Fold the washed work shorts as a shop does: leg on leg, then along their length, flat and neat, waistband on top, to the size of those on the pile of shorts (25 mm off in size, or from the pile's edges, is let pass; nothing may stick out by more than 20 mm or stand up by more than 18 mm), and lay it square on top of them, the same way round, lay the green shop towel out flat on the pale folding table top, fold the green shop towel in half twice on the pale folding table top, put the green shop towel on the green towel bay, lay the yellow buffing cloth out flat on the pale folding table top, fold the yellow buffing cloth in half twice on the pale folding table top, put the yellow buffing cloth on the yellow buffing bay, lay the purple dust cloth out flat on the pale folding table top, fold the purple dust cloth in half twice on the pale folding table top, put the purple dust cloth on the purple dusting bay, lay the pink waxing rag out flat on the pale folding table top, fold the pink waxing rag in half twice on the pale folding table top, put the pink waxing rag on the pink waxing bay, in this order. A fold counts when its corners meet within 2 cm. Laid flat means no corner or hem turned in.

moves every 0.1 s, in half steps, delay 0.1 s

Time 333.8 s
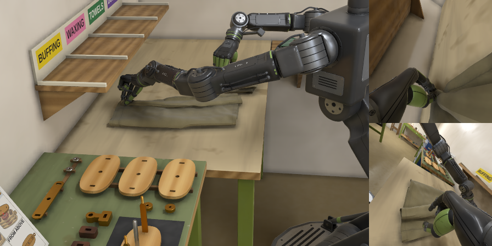C528 R531690706491598484451481415017t515524624i515569626m507543574r490540566l478539559e620650737 L434706698449586500541524412000t515464626i524450626m507450627r490457556l478458551e509657613

hold
hold
hold
R500496494502506500500t500495500i500505499
R497496486502514498500t500483500i500517499
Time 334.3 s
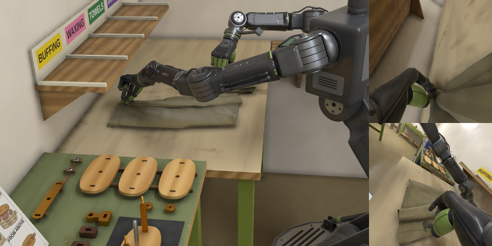C528 R530689706491598485450482415017t515524624i515570626m507543574r490540566l478539559e618648736 L434706698449586499541524412000t515464626i524450626m507450627r490457556l478458551e509657613

R494496479502522496500t500472500i500528500
R490500475502526496500
R488502473504530496500
R488506473506534494500e498480504
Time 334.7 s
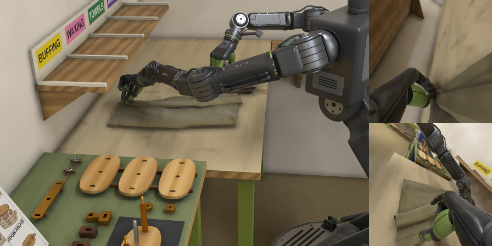C528 R528689702492599488439485423055t515499625i515596626m507543574r490540566l478539559e619648736 L434706698449586500541524412000t515464626i524450626m507450627r490457556l478458551e509657613

R488506475504536494500
R488506477504536496500
R488508477504536496500
R490512479504536496500
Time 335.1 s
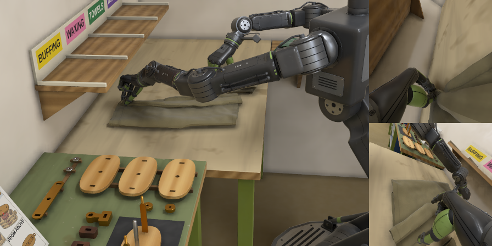C528 R524691697494600494420491441060t515495624i515598626m507543574r490540566l478539559e618643737 L434706697449586499542524412000t515464626i524450626m507450627r490457556l478458551e509657613

R491516481504536494500
R493516485504534494500e479478488
R493522487502528496500
R495528488502520498500
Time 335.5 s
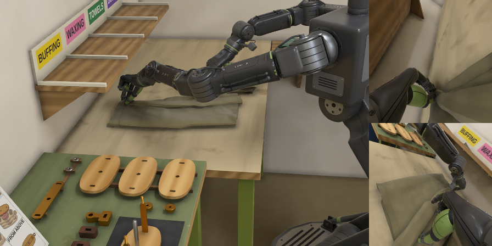C528 R522695693497600498407496463060t515495624i515598626m507543574r490540566l478539559e614639735 L434706698449586500541524412000t515464626i524450626m507450627r490457556l478458551e509657613

R497538490502514496500
R499544492502510496500
R500542496500508498500
R502534496500506498500
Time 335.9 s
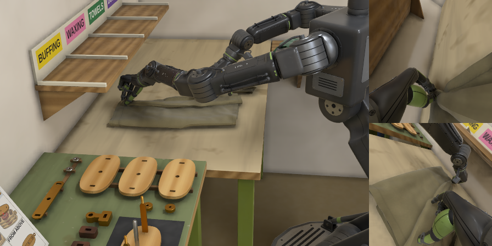C528 R520704691499600500403499475060t515495624i515598626m507543574r490540566l478539559e611643732 L434706698449586499542524412000t515464626i524450626m507450627r490457556l478458551e509657613

R502516498
hold
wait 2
R504500500
hold
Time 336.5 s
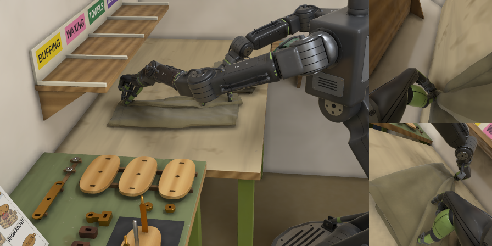C528 R520708690500600500403500477060t515495624i515598626m507543574r490540566l478539559e610644731 L434706698449586500541524412000t515464626i524450626m507450627r490457556l478458551e509657613

hold
R502500500
hold
R502500498
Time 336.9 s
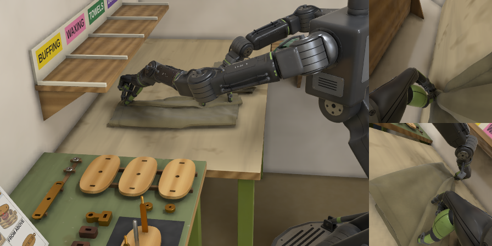C528 R520708691500600500403500477060t515495624i515598626m507543574r490540566l478539559e610644731 L434706698449586499541524412000t515464626i524450626m507450627r490457556l478458551e509657613

hold
hold
R504500500
R504500502
R505500508500504500500
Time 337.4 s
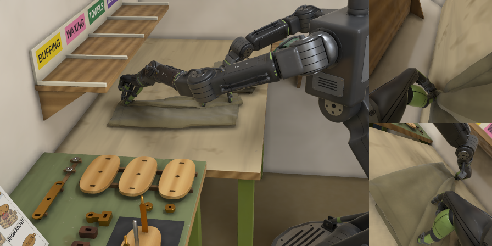C528 R520709690500600500403500477060t515495624i515598626m507543574r490540566l478539559e610645731 L434706698449586499541524412000t515464626i524450626m507450627r490457556l478458551e509657613

R507500517500508500500
R508500523500510500500
R508500523500510500500
R508498521500510500500
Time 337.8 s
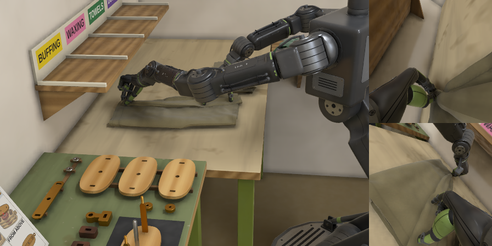C528 R521709694500600500402500482060t515495624i515598626m507543574r490540566l478539559e612645732 L434706698449586499541524412000t515464626i524450626m507450627r490457556l478458551e509657613

R508500523500510500500
R508500523500510502500
R508500523500510502500
R508498523500510500500
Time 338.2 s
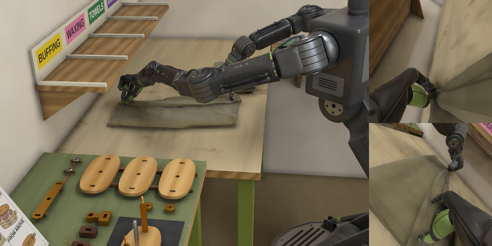C528 R523709700500600500400500491060t515495624i515598625m507543574r490540566l478539559e615645735 L434706698449586500541524412000t515464626i524450626m507450627r490457556l478458551e509657613

R508498523500510500500
R508498521502510500500
R508500521500510500500
R508500523500510500500
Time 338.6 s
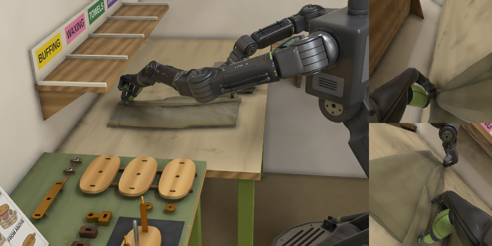C528 R524709704500600500400500497060t515495624i515598625m507543574r490540566l478539559e616645736 L434706698449586499541524412000t515464626i524450626m507450627r490457556l478458551e509657613

R508500523500510500500
R508498521500510500500
R508498523500510500500
R508500523500510500500
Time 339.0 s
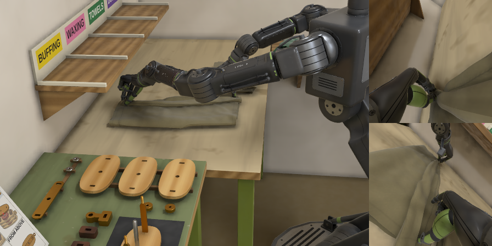C528 R525710709500600500400500505060t515495624i515598625m507543574r490540566l478539559e619646737 L434706698449586499541524412000t515464626i524450626m507450627r490457556l478458551e509657613

R508500521500508500500
R507500513
R504500504500502500500
hold
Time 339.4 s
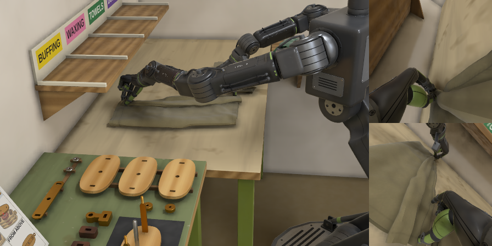C528 R526710712500600500400500509060t515495624i515598625m507543574r490540566l478539559e620646738 L434706698449586499541524412000t515464626i524450626m507450627r490457556l478458551e509657613

hold
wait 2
R506486496502494500500t500513500i500488500
R510474495502486500500
R512460495500478500500t500512500i500490500
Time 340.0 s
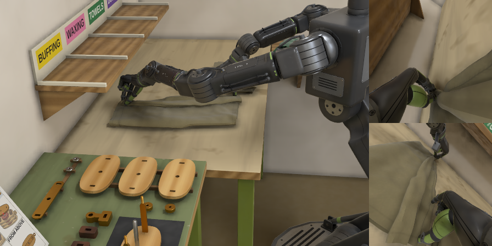C528 R526709712500600500400500508056t515498624i515595626m507543574r490540566l478539559e621646738 L434706698449586499542524412000t515464626i524450626m507450627r490457556l478458551e509657613

R514454495500472500500t500511500i500489500
R517462491500466502500t500512500i500489500
R519474485500462502500t500511500i500489500e513484509
R521488482500462500500t500509500i500488500
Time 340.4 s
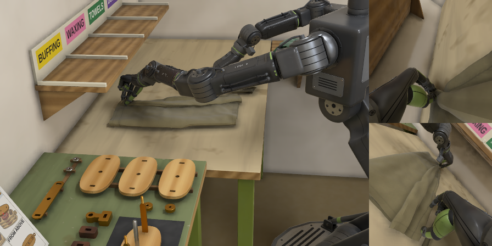C528 R529701711500600501401500488031t515515625i515579626m507543574r490540566l478539559e624641741 L434706698449586500541524412000t515464626i524450626m507450627r490457556l478458551e509657613

R519494481500462500500t500508500i500494500
R521498482498462500500t500502500i500495500
R521500482498464500500t500503500
R522500480500464500500t500503499i500494499r500500499
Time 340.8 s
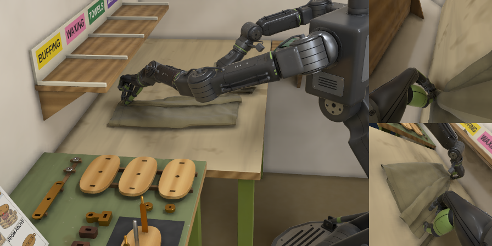C528 R533700707499600501408500460017t515524625i515569626m507543574r490540566l478539559e626641742 L434706698449586500541524412000t515464626i524450626m507450627r490457556l478458551e509657613

R522496480500462500500t500502500i499499500r500501500
R524496480500462500500
R524498478500462500500i500502500
R522498480500462500500
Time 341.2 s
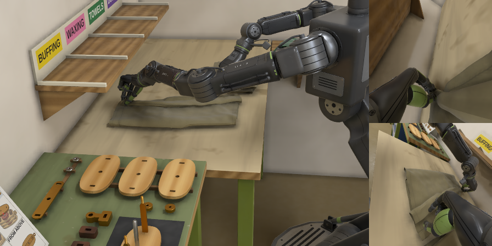C528 R537700702499600500423500437014t515526624i515567626m507543574r490541566l478539559e626644742 L434706698449586500541524412000t515464626i524450626m507450627r490457556l478458551e509657613

R519496481500462500500r500499500
R517498483500462500500e483504491
R515500485500462498500
R511500487500464498500
